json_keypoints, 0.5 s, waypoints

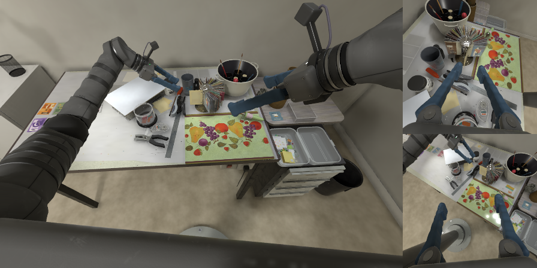R 420 -93 392, 47 50 -73, 74 -67 2, 124. L 710 173 184, 20 -71 -67, -96 -28 1, 40. Camera 93 6 667, 59 5 -81, 8 -100 0
{"right": {"points": [364.3, -152.6, 480.2, 366.5, -44.9, 390.8, 473.8, -141.0, 393.9]}, "left": {"points": [686.2, 259.1, 264.2, 681.4, 165.2, 183.9, 738.8, 181.7, 183.4]}}

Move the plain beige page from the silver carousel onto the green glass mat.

{"right": {"points": [364.2, -152.9, 480.2, 366.3, -45.1, 391.0, 473.7, -141.0, 393.8]}, "left": {"points": [718.6, 210.6, 220.0, 709.4, 121.1, 135.1, 767.5, 135.2, 135.1]}}
